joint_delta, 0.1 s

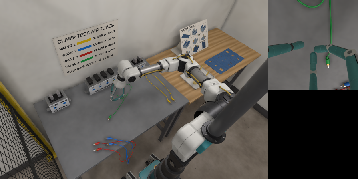R joints 79 24 -89 101 79 -73 -93, 568 74 946, 4 26 -96, -99 16 0, 18, tips 0 -29 199, 7 5 199, -7 5 199. Torso joints 430. Base. Camera -48 444 1955, 47 -42 -78, -59 -81 8

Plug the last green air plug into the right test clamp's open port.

R501458498489558488303499t500500500i500500500m501499500 B500500500
